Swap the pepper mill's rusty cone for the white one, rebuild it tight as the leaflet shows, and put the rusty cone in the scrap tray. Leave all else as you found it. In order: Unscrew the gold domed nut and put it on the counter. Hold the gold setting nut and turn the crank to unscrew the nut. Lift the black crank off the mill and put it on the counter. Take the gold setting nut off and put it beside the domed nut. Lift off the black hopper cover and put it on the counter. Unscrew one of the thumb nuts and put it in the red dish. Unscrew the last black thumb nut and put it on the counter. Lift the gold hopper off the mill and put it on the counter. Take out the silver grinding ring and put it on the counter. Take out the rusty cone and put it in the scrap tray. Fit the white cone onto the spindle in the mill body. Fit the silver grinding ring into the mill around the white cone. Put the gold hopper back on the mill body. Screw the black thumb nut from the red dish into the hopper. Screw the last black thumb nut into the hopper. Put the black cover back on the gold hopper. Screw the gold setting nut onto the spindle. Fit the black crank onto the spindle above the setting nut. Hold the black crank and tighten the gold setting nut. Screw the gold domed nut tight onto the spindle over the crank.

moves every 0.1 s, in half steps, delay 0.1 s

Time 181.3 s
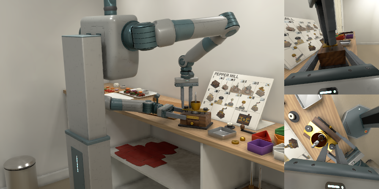C513 R559627717500600500400500505030e600510661 L563638714587509451451500413100e421618755

R496500493500648500500
R498498497500650500500
R499498498500650500500
R499500498500650500500e507528487
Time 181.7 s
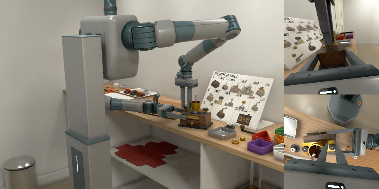C513 R558627716500600500427500568029e601514659 L563638714587509451451500413100e421618755

R499500494500650500500e506526485 Le502500495
R499498498502650499500e507524487
R499500498500650500500e506528485
R500498500500650500500e504532486
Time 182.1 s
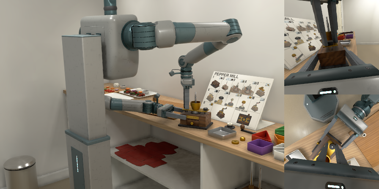C513 R558628716500600500509500600030e602518656 L563638714587509451451500413100e420618755

R499500498500650500500e504530486 Le502500499
R497500499500648500500e504532486
R499500498500648500500e504530486
R499498498500650500500e504528486
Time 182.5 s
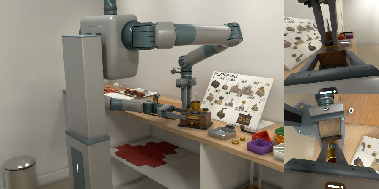C513 R558628716500600500578500562030e602522654 L563638714587509451451500413100e421618755

R499498498500650500500
R499498498500650500500
R497500499500650500500
R499502494498650501500e501534486
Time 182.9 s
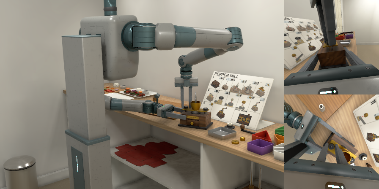C513 R559627717500600501599500486030e603527652 L563638714587509451451500413100e421618755

R499500494500650500500e502532483
R499498498500650500500e499530487
R500498500500650500500e499534487 Le502500495
R498500497500650500500e498536485
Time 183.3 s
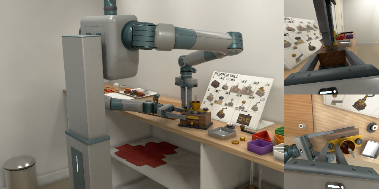C513 R559627717500600500558500419029e603532650 L563638714587509451451500413100e421618755

R497500495502650499500e500538484 Le501502502
R498498497502650499500e498536485
R501500497500642500500e498534488
R502500499500604500500
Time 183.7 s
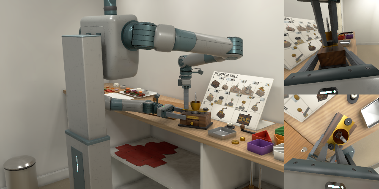C513 R558628716500600500481500402030e603537648 L563638714587509451451500413100e421618754

R500500500500560500500
hold
R497498499500508500480
hold
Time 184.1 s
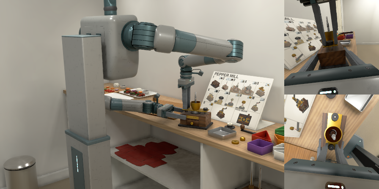C513 R559628716500600500448500415030e603540646 L563638714587509451451500413100e421618755

hold
hold
R498498497500492500500
R498498497500454500500
R498498497500412500500
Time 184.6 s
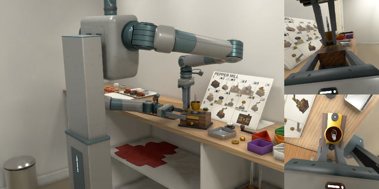C513 R559628716500600500448500415024e603541646 L563638714587509451451500413100e420618755

R498498497500376500500e503468510
R497498495500358500500e502464512
R497498495500352500500e502462515
R497498495500350500500e502464515
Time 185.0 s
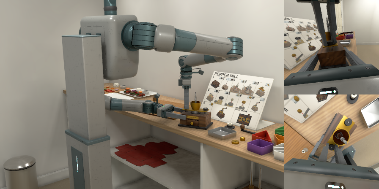C513 R559628717500600500499500400024e603537648 L563638714587509451451500413100e420618755

R497496495500348500500e500464516
R499496494499348498500e501466513
R498496492499348498500e499466514
R500496491499348498500e499466514
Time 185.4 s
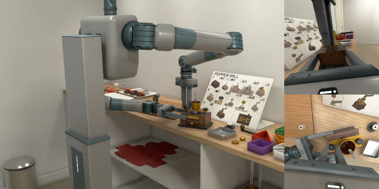C513 R559628717500600501572501430024e603531650 L563638714587509451451500413100e420618755

R500496491499348498500e499466514
R501496490499348498500e497466515
R501496490499350498500e497464515
R503496489499350498500
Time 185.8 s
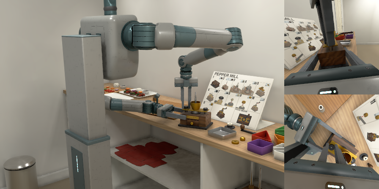C513 R558628717500600501600500504024e603527652 L563638714587509451451500413100e420618755

R504494491498348497500
R504494491498348497500
R503494494498348497500
R502494495498350497500e495466516
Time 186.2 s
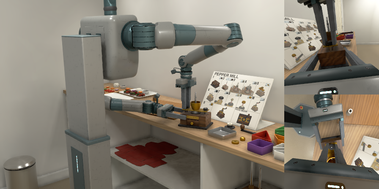C513 R558628717499600501566500575023e603522654 L563638714587509451451500413100e420618755

R503494494501350497500e491464521
R503494494501348497500
R503494494501348497500
R503494494501348497500
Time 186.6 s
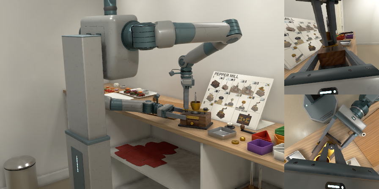C513 R558628716499600500502500600023e602517657 L563638714587509451451500413100e421618754

R502494495501348497500
R502494496501348497500e493470516
R502494496502348499500e491470517
R502494496502350499500e492470514
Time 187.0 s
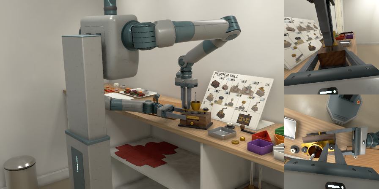C513 R558628716499600500428500570023e601514659 L563638714587509451451500413100e421618754

R502494496502350499500e493472511
R502494496502356499500
R502494496500394500500
R501494497500436500500
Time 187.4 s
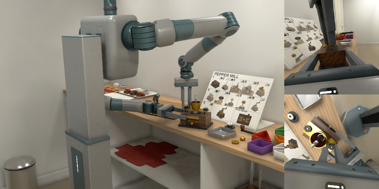C513 R558628716500600500401500487023e599510661 L563638714587509451451500413100e421618755

hold
hold
hold
hold
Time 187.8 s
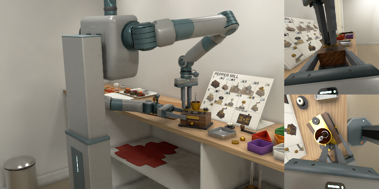C513 R559628716500600500408500461023e599509662 L563638714587509451451500413100e421618755

R500496496
R500496496500500500515
R500496496500500500506
hold
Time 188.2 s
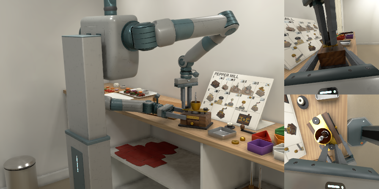C513 R559628716500600500408500461031e599509662 L563638714587509451451500413100e421618755

hold
R498500501500508500500
R497500499500546500500
R497500499500588500500
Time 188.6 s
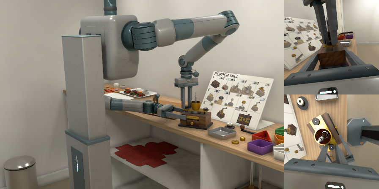C513 R559627716500600500407500463029e599508662 L563638714587509451451500413100e421618755

R499498498500622500500e506518490
R499498498500640500500e506520490
R499498498500646500500e506522490
R499500494500650500500e508526486 Le500498496
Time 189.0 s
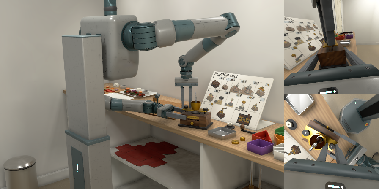C513 R559627716500600500401500514029e600511660 L563638714587509451451500413100e421618755

R498500497500650500500e509528483
R499500498500650500500e507528487 Le500502500
R500498500500650500500
R499498498500650500500
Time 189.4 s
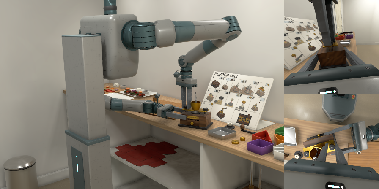C513 R558627716500600500442500582029e601515658 L563638714587509451451500413100e421618754

R499498498500650500500
R499498498500650500500e505528488
R500498500500648500500e503526489
R497498499500648500500e503526489
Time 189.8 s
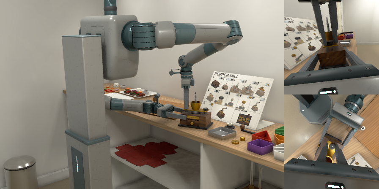C513 R558627716500600501520500598029e602519655 L563638714587509451451500413100e421618755

R497498499500650500500e503528489 Le500498496
R499500498500650500500e504530486
R499500498500650500500e502532487
R499498498500650500500e502532487 Le501502497
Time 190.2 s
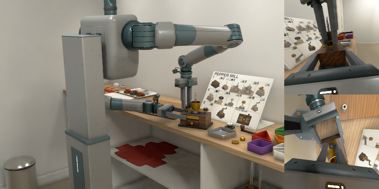C513 R558627716500600500584500554029e603523653 L563638714587509451451500413100e421618755

R497498499500650500500e502532487
R497500499500650500500e502532487
R498500497500650500500e501532486
R499498498500648500500e500534484 Le500500496
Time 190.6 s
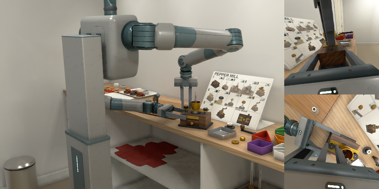C513 R558627716500600500597500476029e603528651 L563638714587509451451500413100e421618755

R499498498500648500500e500534484
R500498500500650500500e501534486 Le500502500
R500498500500650500500e499534487
R499500498500650500500e499536487
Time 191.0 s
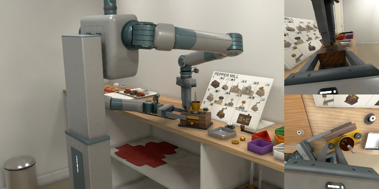C513 R559627716500600500540500409029e603533649 L563638714587509451451500413100e421618754

R499498498500650500500e498536485
R499500498500642500500e498534485
R501498497500604500500
R499500498502560499500
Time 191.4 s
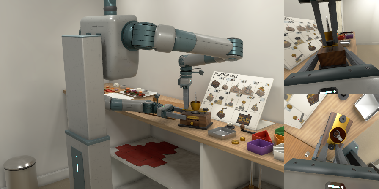C513 R559627716500600500463500407029e603539647 L563638714587509451451500413100e421618755

hold
R497498499502508499481
R500498500500502500500
R498498497
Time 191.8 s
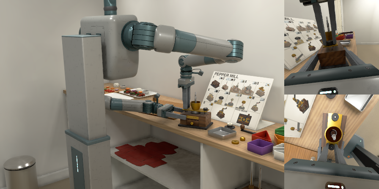C513 R559628716500600500448501415023e603541646 L563638714587509451451500413100e421618755

hold
R498498497500492500500
R498498497500456500500
R496498498500412500500
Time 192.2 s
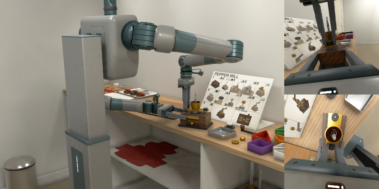C513 R559628716500600500449500414023e603541646 L563638714587509451451500413100e421618755

R496498498500376500500e502468515
R496496498499358498500e503462517
R497496495499350498500e501460518
R497496495499348498500e502464515
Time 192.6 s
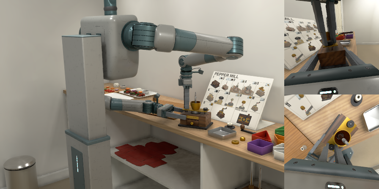C513 R559627717500600501509501400023e603537647 L563638714587509451451500413100e420618755

R497496495499348498500e500464516
R498496492499348498500e500464516
R498496492499348498500e499466514
R500496491499348498500e499464514 Le502500499
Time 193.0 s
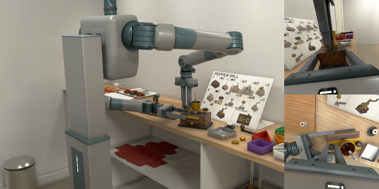C513 R559627717500600501578501438023e603532650 L563638714587509451451500413100e420618755

R500496491499350498500e499464514
R501496490499350498500
R501496490499350498500
R502496492499348498500
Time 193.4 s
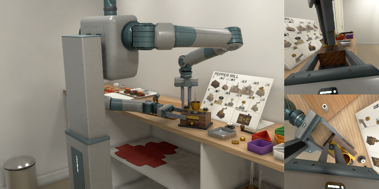C513 R558627717499600501599501514023e603527652 L563638714587509452451500413100e421618755

R504496491498348497500e495468516
R504496491498348497500e495464519
R504494491500348496500e495462516
R505494493501348497500e494464515
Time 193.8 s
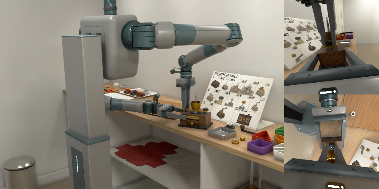C513 R558627717499600500566501575023e602522654 L563638714587509451451500413100e421618755

R507494492501348497500e494466515
R508494493501350497500e494466515
R506494494501350497500 Le500502500
R507494496501350497500
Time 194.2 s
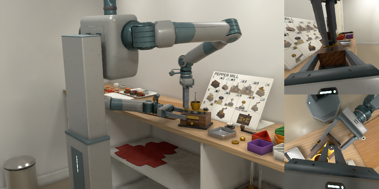C513 R558627716499600500491500600023e602517657 L563638714587509451451500413100e421618754

R507494496503348498500
R505494497502348499500e496472509
R505494497502348499500e493470513 Le499500498
R503494498502348499500e493470513
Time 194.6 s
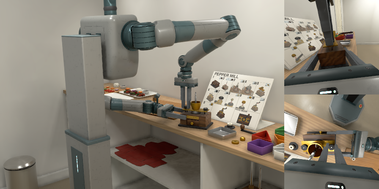C513 R558627716499600499416500554023e601514659 L563638714587509451451500413100e421618755

R503494498502348499500e493472513 Le499502503
R502494499502356499500e493476511
R501494497502394499500e495482507
R499494498502438499500
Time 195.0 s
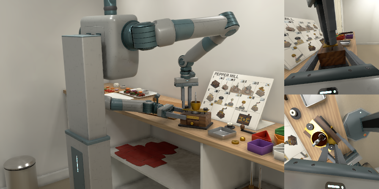C513 R559627716500600499401500487023e599510661 L563638714587509451451500413100e421618754

hold
hold
hold
hold
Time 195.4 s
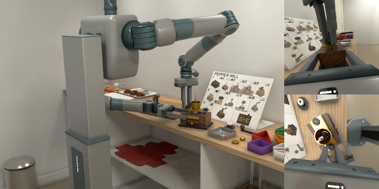C513 R559627716500600499408500461023e599508662 L563638714587509451451500413100e421618754

R499496498
R499498498502500499515
R499498498502500499506
hold
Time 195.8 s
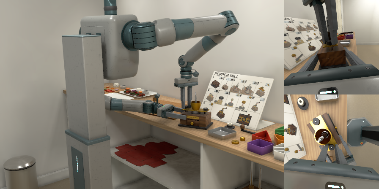C513 R559627716500600500408500461038e599508662 L563638714587509451451500413100e421618754

hold
R498500501500506500500
R497500499500544500500
R497498499500588500500
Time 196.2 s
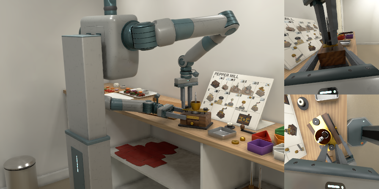C513 R559627716500600500408500461029e599508662 L563638714587509451451500413100e421618755

R497498499500624500500e508520486
R497498499500640500500e508522486
R497498499500646500500e508522486
R497498495500650500500e507524484 Le502500499
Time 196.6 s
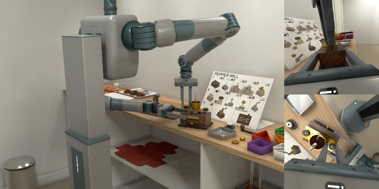C513 R558627716500600500403500524029e600511660 L563638714587509451451500413100e421618755

R498498497500650500500e507526484
R499500498500650500500e507528484
R500500500500650500500e507526487
R500500500500650500500
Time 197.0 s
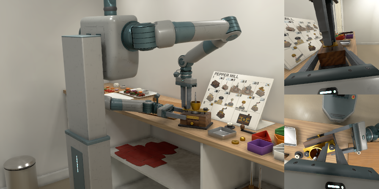C513 R558627716499600500451500587029e601515658 L563638714587509451451500413100e421618755

R502500499500650500500
R499500498500650500500
R497498499499648498500e505528488
R497498499499648498500e503528489
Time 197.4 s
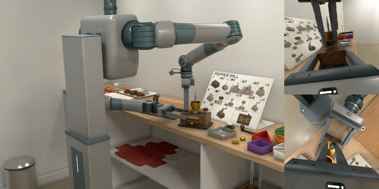C513 R558627716499600500529500596029e602519655 L563638714587509451451500413100e421618755

R499498498499650498500e503524489 Le500502500
R499498498500650500500e504526486
R499500498500650500500e504528486
R499498498500650500500e503530485
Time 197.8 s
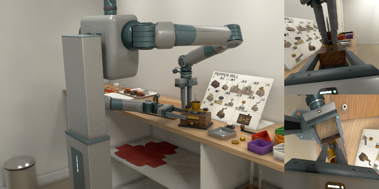C513 R558627716500600500589500545029e603524653 L563638714587509451451500413100e421618755

R499498498500650500500e501532486 Le501500497
R499500498500650500500e501534486
R498500497500650500500e501534486 Le500502500
R497500495500650500500e501534486
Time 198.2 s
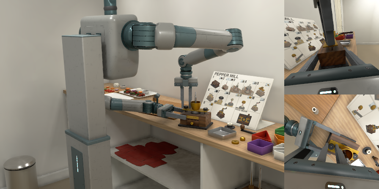C513 R559627716500600500594500466029e603528651 L563638714587509451451500413100e421618754

R499498498500650500500e499534487
R500498500500650500500e499534487 Le502500499
R500498500500650500500e499534487
R500498500500648500500e498536488
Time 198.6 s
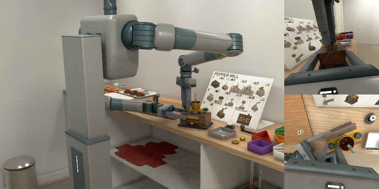C513 R558627716500600500540500408029e603533649 L563638714587509451451500413100e421618754

R500498500500648500500e498536488
R501498497500642500500e497534486
R501500497500604500500
R499498498500562500500
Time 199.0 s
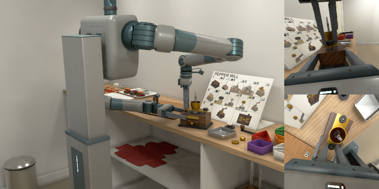C513 R559627716500600500464500407029e603539647 L563638714587509451451500413100e421618755

hold
R497498499500508500481
hold
hold
